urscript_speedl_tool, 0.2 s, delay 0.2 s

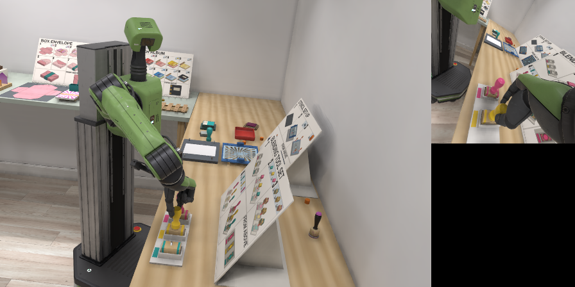R -56 577 877, -2 100 1, 46 0 89, 13, tips 15 27 124, 16 64 125, 7 45 70, -11 42 62. Base. Camera 675, 4 39 92, 100 -10 0

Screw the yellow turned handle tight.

speedl(in_tool([0.000, 0.000, 0.000, 0.00, 0.00, 0.00]), a=5)
rq_move(202)
set_thumb([-0.018, -0.005, 0.005])
set_index([0.015, 0.011, 0.001])
set_middle([0.000, 0.000, 0.000])
set_ring([0.000, 0.000, 0.000])
set_base([0.000, 0.000, 0.00])
